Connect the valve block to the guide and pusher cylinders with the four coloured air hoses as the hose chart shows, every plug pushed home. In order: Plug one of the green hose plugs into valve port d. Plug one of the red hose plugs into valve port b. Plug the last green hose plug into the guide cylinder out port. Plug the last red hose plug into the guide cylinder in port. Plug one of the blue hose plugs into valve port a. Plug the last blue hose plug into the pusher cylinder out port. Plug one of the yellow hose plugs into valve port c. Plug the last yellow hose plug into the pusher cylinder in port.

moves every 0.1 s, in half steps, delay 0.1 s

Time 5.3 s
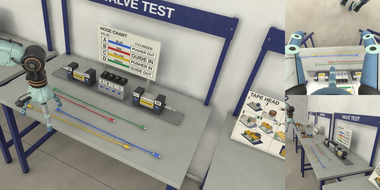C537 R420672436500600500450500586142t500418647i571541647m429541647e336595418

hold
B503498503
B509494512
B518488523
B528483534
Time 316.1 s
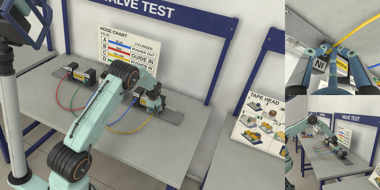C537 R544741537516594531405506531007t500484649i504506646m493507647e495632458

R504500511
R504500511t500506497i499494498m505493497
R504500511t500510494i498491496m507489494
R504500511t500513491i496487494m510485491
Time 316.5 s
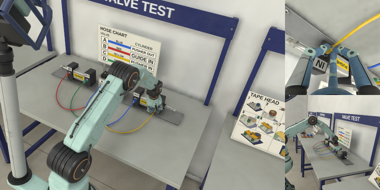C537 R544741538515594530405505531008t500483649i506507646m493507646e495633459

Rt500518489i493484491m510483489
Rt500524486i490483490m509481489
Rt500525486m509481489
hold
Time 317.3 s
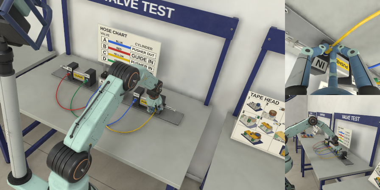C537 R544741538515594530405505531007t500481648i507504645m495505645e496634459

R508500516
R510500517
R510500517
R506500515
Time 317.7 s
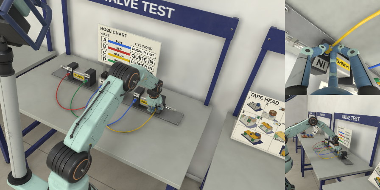C537 R545741539515594530405505531007t500482647i507504645m495505645e496635460

R506500515
hold
R509500514
hold
Rt500509499i495497498m501496498
R508500513t500514498i491495497m502493497
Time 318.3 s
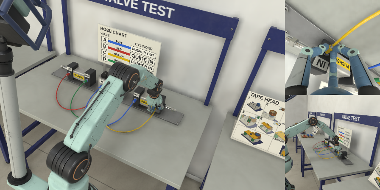C537 R545741539515594529405505531007t500481648i508505646m495506645e496635460

Ri489494496m503490496
R504504508t500518495i488492494m504486494
R502506507t500522490i487490492m505482492
R502506504t500526486m508481490
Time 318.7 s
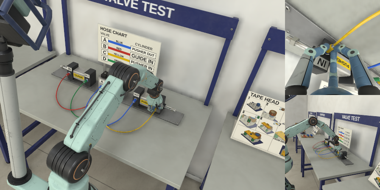C537 R545740540515594530405505531008t500483650i509507648m494507646e496634460

R500504500
R497504498
R496504495
R495504494
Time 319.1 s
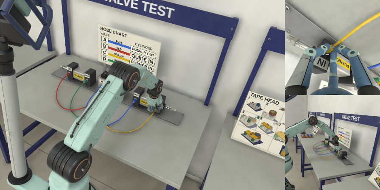C537 R545740539516594531405506531008t500485649i507508647m493507647e495633459

R496504492
R496504492
hold
hold
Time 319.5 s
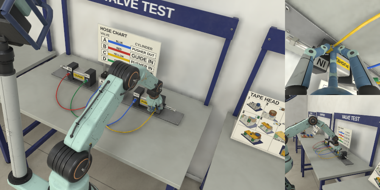C537 R545741539516594531405506531007t500485649i505508646m492507647e495633459

Rt500489499i502501500m497498499
Rt500491498i505502501m495497499
Rt500491497i507504501m493497498
Rt500490497i505503501m496497498
Rt500484500i500501500m499498499
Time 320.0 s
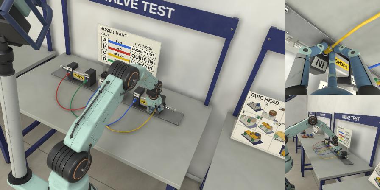C537 R544741538515594531405505531019t500476647i510510647m487505646e495633459

Rt500486502i497499500m504498500
Rm508499500
Rm510500500
Ri499499500m510500500
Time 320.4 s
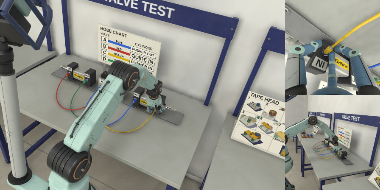C537 R544741538515594531405505531027t500461648i508509647m489506647e495633459

Rm508499499
Rm504498499
Rm499496498
Rm493496499
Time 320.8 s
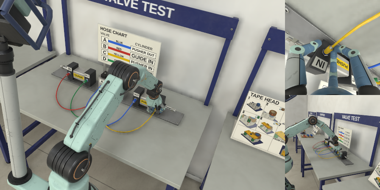C537 R544741538515594531405505531025t500460648i508509647m494507648e495633459

R496498499m488496499
R492494497m488496499
R492490494m491498499
R492486494t500503499i501499499m502502500
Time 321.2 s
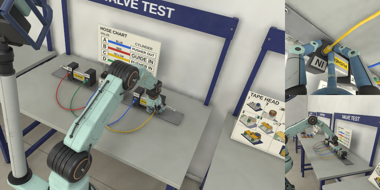C537 R543740538515594531405505531029t500460648i508509647m485503646e495632459

R493480492t500504499i502498499m507503501
R494478491t500504499i502498500
R496480492t500503499m505501500
R496484495
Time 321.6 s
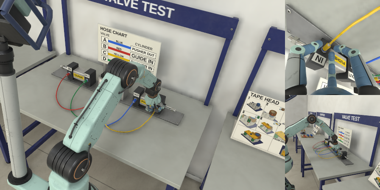C537 R542736536515594531405505531024t500464647i509507647m488505647e493628456

R498488496
R498490499t500501500
hold
hold
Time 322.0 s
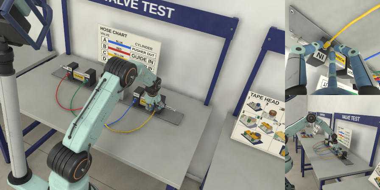C537 R541733535515594531405505531022t500466646i510507647m489506647e492626455

hold
R497494490t500499500i520511500m480512500
R492486481t500487500i531517500m470518500
R488476473t500475500i537520500m463522500
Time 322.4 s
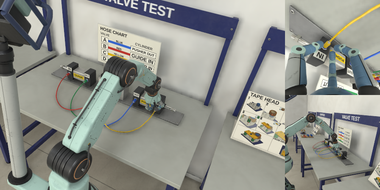C537 R541732534515594531405505531035t500465647i518511647m481510647e491624453

R486470469t500467500i537521499m463521499
R486466462t500463499i536520499m465520499
R485464456t500476500
R487460455
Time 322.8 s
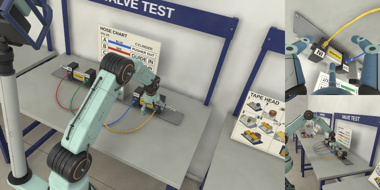C537 R538726526515594531405505531133t500424647i564537648m436537648e488616446

R487460455t500497500i503502499
R489460454
R491458453
R491458453496500502500
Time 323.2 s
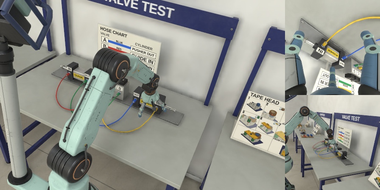C537 R535718517515594531405505531142t500418647i571541647m429541646e484610439

R492460451
R496462452496500502500
R496462452495500504500
R499462452495500504500
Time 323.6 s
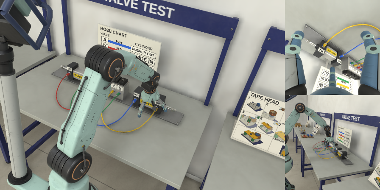C537 R534708505514595529405505531142t500418647i571541647m429541646e478602428

R502462451493500502500
R505464451493500502500
R505466451493500502500
R504470455495500504500
